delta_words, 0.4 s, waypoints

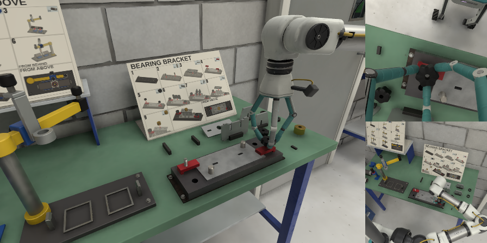R 237 337 506, 2 100 -1, -98 2 -19, 33, tips 0 -21 198, 21 11 198, -20 13 198. Base. Camera 1225, -3 46 89, 100 6 0

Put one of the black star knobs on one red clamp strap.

R left 3 away 1 tipaway 1 cw 62 close 15t500528490i455485480m540476480 B500500500
